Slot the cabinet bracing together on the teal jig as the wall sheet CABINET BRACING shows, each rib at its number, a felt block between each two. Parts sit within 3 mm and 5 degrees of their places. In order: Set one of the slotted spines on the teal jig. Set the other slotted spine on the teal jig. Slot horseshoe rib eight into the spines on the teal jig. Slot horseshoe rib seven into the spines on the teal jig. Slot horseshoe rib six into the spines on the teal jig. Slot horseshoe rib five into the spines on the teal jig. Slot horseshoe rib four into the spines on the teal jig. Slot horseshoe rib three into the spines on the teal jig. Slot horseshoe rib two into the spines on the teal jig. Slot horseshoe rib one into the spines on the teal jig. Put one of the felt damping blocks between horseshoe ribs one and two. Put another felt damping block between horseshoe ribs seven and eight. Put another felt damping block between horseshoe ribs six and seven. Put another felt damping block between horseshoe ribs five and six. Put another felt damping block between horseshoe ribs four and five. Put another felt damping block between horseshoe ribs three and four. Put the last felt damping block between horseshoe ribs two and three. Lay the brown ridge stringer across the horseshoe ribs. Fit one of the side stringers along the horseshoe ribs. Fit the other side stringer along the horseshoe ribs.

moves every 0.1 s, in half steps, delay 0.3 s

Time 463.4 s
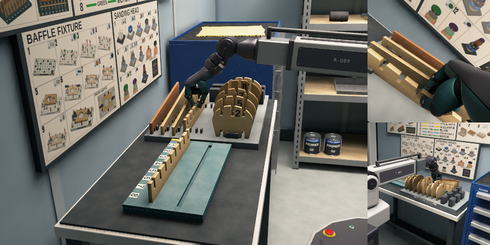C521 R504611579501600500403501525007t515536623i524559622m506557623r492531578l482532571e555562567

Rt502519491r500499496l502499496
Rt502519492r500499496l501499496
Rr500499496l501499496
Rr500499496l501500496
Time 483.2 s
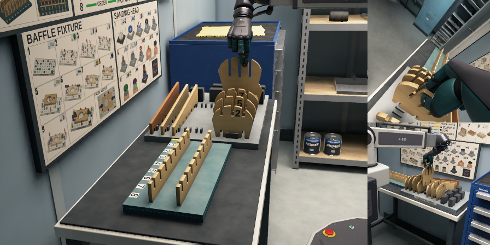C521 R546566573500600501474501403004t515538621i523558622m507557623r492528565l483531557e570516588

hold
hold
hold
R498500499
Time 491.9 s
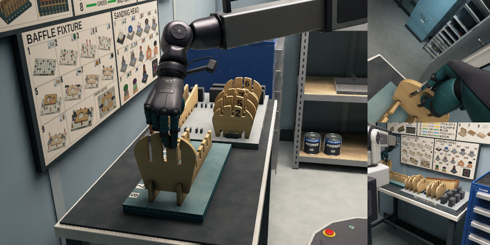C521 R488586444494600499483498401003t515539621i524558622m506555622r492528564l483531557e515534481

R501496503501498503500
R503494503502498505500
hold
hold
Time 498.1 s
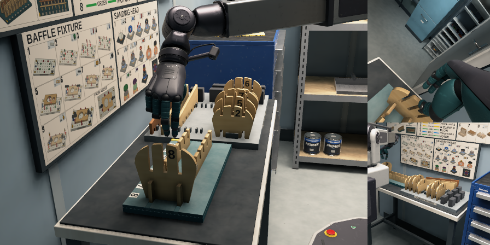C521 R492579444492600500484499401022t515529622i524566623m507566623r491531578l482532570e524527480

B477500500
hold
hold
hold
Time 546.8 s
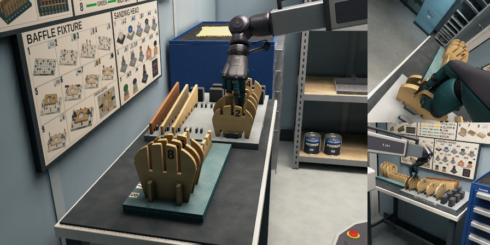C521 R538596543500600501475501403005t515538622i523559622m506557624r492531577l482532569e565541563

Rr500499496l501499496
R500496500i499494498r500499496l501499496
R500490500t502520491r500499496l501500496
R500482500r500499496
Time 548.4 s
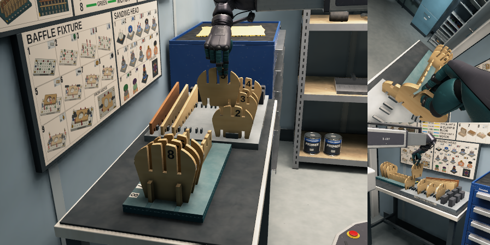C521 R522572541500600501475501403004t515538622i523558622m506556623r492528564l483531557e549521562

R450500427t501518492m499485492
R453500426
R461502423
R467504419497500503500
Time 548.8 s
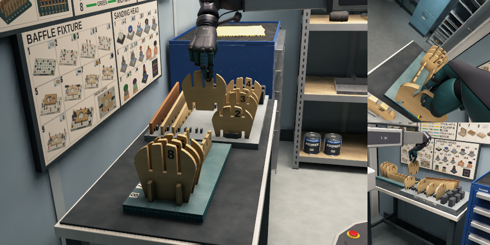C521 R511571525501600501475501403004t515538621i523558622m504556623r492528564l483531557e538520549

R473504415
R477502415497498503500
R480504418
R483506421t499520492i499493498
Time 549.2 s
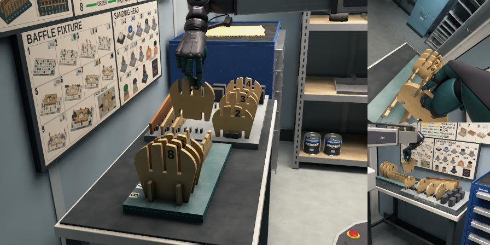C521 R503572507500600500475500403003t515538622i523558622m501554622r492528564l483531557e531521533

R485508427499498502500
R488510436
R489514448497500501500
R491518459
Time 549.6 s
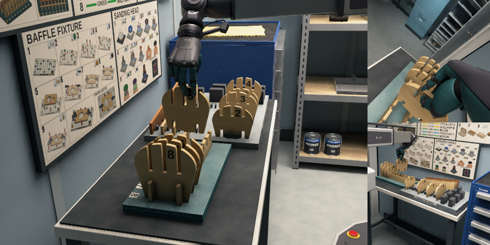C521 R499574488499600500477499403004t515537622i523558622m501554622r492528564l483531557e527523518

R495522470t498520491m504487492
R497520477499500502500
R497516481
R497512486
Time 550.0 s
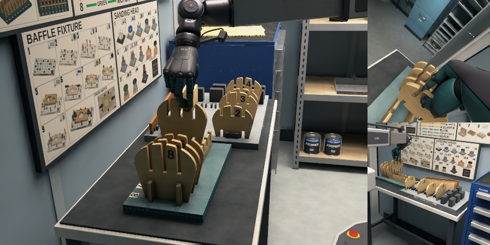C521 R497578478499600499477499403004t515537622i523558622m501554622r492528564l483531557e525527510

R497508492
R499504497
Rt497520491m504487493
hold
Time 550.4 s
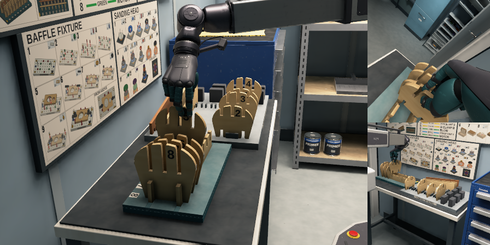C521 R496581475498600499477498403004t515537622i523558622m501554622r492528564l483531557e525529506

R499498502
hold
hold
hold
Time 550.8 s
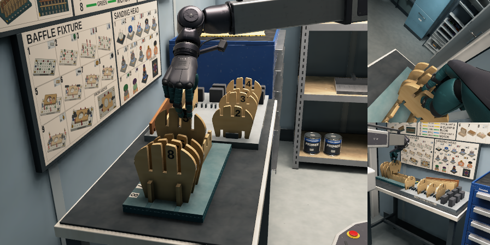C521 R496581474498600499477498403004t514537622i523558622m501554622r492528564l483531557e525530506

R500498504t496519491i499492497
hold
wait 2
R499500502500498500500
R500500500503496499500
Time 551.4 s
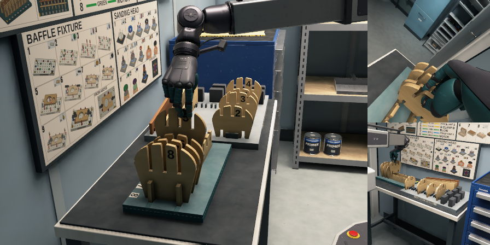C521 R497581475498600499477498403004t513537622i523557621m501554622r492528564l483531557e525530506

R498502499505494498500
R496502498505494498500
R498500499503494497500
R500500500503494497500
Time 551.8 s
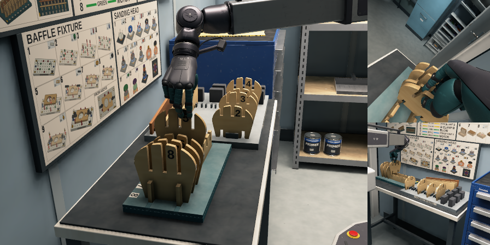C521 R496582474499600501479501402004t513537622i523557621m501554622r492528564l483531557e524529505

R500502500505496498500
R500502500503496497500
R499500502501498498500
hold
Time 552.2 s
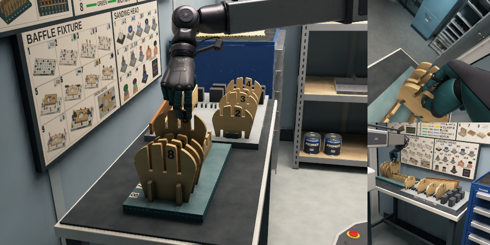C521 R496582474501600504483504401004t513537622i523557621m501554622r492528564l483531557e521529503

hold
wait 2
R500502504
R502506505
R500508504
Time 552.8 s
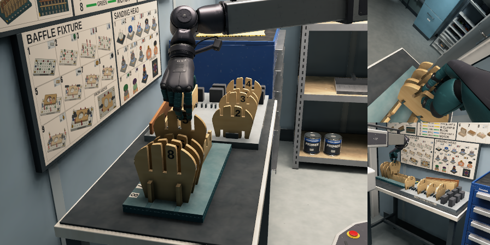C521 R496582474501600505484505401004t513537622i523557621m501554622r492528564l483531557e521529503

R501512503
R501514503
R501512503
R499512502
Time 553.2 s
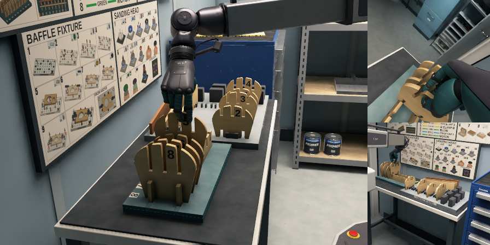C521 R496585475501600505484505401004t513537622i523557621m501554622r492528564l483531557e521531504

R499510502
R499506502
hold
hold
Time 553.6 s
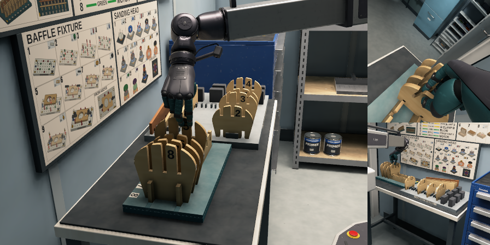C521 R496587475501600505484505401004t513537622i523557621m501554622r492528564l483531557e521534504

hold
R500500500
R501502498
hold
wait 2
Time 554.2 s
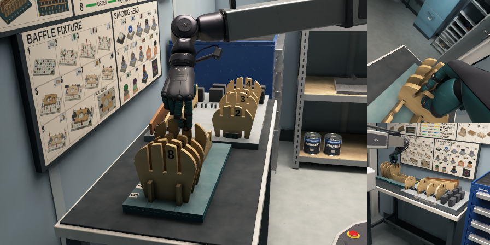C521 R496588474501600505484505401004t513537622i523557621m501554622r492528564l483531557e521534503

R499502502
R499504502
R499504502
R499504502
R499504502
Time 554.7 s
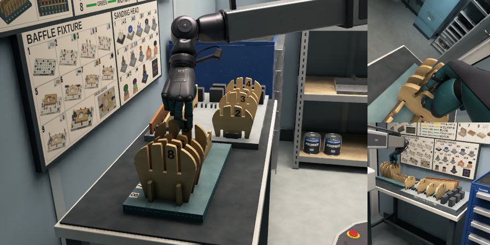C521 R496589474501600505484505401004t512537622i523557621m501554622r492528564l483531557e521535503

R499504502
R499504502
R499504502
hold
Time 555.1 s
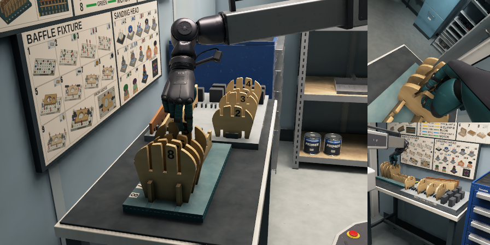C521 R496590474501600505484505401004t512537622i523557621m501554622r492528564l483531557e521536503

hold
hold
R500504500t497521490m504487493
R500508500
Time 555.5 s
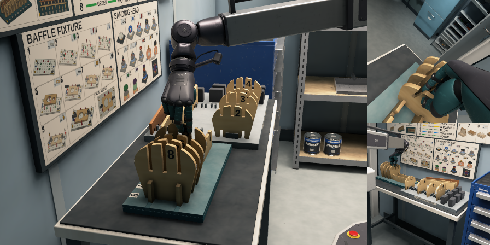C521 R496591474501600505484505401004t512537622i523557621m501554622r492528564l483531557e521537503

R499510502
R500510504
R500512504
R501512503
R500508500
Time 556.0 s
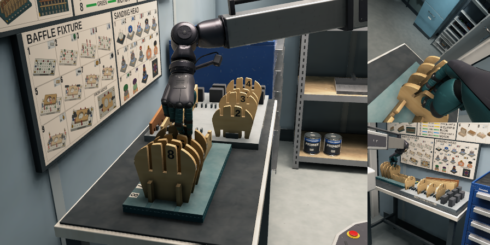C521 R496593474501600505484505401004t513537622i523557621m502555622r492528564l483531557e521539503

R500506500
hold
hold
hold
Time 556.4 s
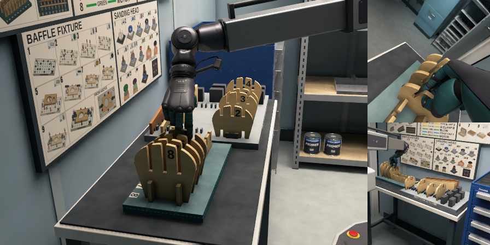C521 R496595474501600505484505401004t513537622i523557621m502555622r492528564l483531557e521541503

Rt498511496i499496499m502493497r500500499
Rt500501500i500501500m500499500r500500499
Rt500499500m499500500r499500500
Rm499501500r499500500
Rt499500499i500501500m500501499r500500499
Rt500499499i500502500m500502499r501500500l500500501
Rt500498499i500503500m500503499
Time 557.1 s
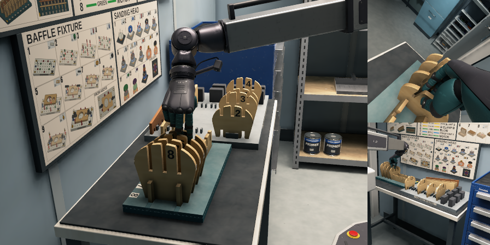C521 R496595474501600505484505401008t513535622i523559622m501556623r492528565l483531557e521541503

Rt500498500i500502500m500503500
Ri501500500r499500500
Ri500498500
hold
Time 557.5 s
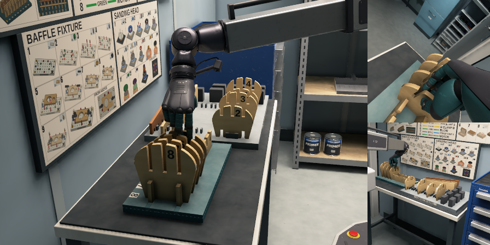C521 R496595474501600505484505401012t513533621i523561622m502559622r493528565l483531557e521541503

Ri500497500
Ri500497500
R499494502i500497500m500501501
R499482502
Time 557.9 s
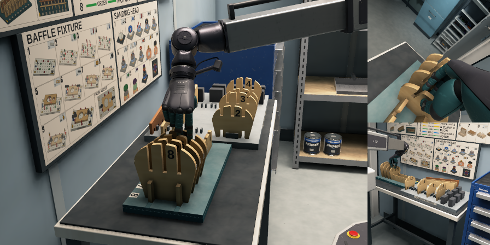C521 R496595474501600505484505401012t513533622i523559622m502559622r492528565l483531557e521541503

R500468504
R502456510m500499500
R511456526t500499500i500501500m501501500r500500503l500500502
R525466549t501499500i500504501m502502500r500500505l500499505
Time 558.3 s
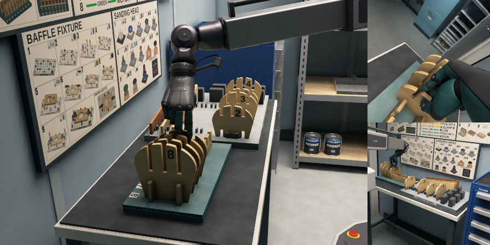C521 R496592474501600505484505401011t513533622i523557622m502560623r492528565l483531557e521537503

R535482571500502500500t502499500i500505501m503503500r499502508l500501508
R540494584i500505501m503502500r499502507l500501505
R541500589498502499500r500501504l500501503
R538500594498502499500m501501500r500501503l500501502
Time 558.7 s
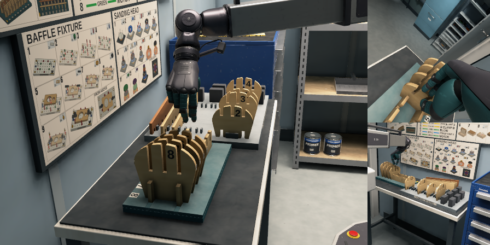C521 R501584484501600505483505402014t514532622i523560622m504562623r492529570l482530562e526531512

R539500597500502500500i501501500m501501500r500501503l500501506
R540502591500502500500
R542502591i500501500r500501502l500501502
R543504594501502498500i500501500l500501502
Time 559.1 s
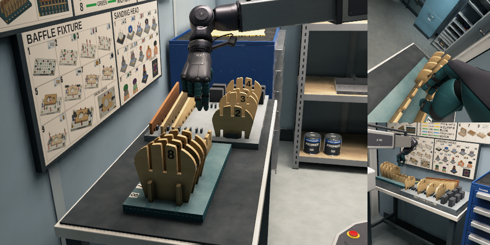C521 R510584504500600503482503402017t515532622i523563623m506563623r492531576l482532567e536531530

R544504592501502498500m500501500
R541504587500502500500
R540502584498502499500
R540502584
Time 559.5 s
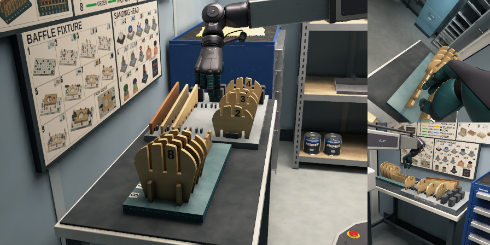C521 R519585524500600503480503402017t515531622i524564623m506564623r492532578l482532570e546532547

R542502585501502498500t500499500i500501500
R541500587500504500500
R541500589
R542500591
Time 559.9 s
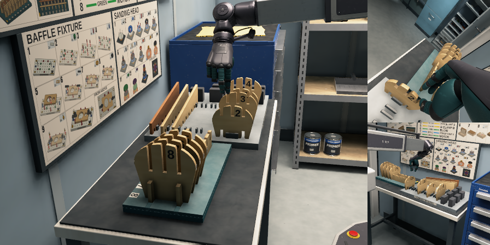C521 R529586543500600502479502402018t515531622i524564623m506565623r492532579l482533570e555532563

R541500593501502498500
R538500594
R537502592500502500500
R537502592500502500500
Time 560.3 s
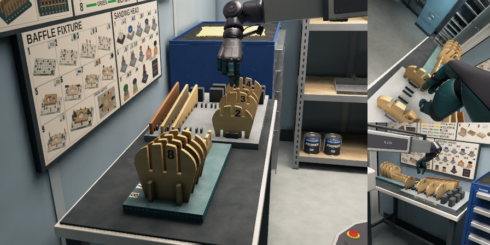C521 R538585563500600501477501403019t514531622i524565623m506565623r492532579l482533570e564532581

R538502590501502498500t501499500i500501500m500501500
R541502589501502498500
R537506583
R529510571
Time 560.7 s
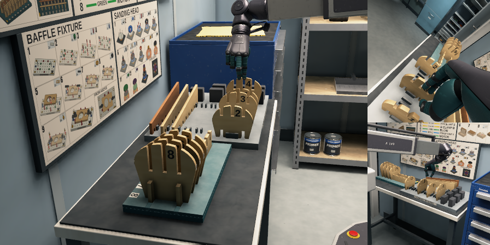C521 R547586583500600500475500403019t515530622i524565623m506565623r492532579l482533570e571533598

R518514555
R510516543
R505514530
R504510521500502500500
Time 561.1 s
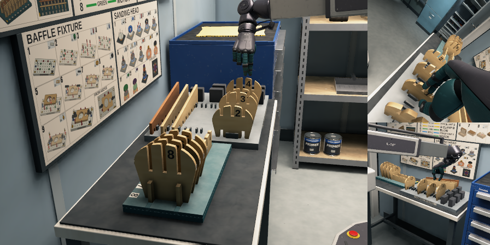C521 R554588599500600500475500403021t515530622i524565623m506566623r492532579l482533570e576535612

R502504512
R500502504
hold
hold
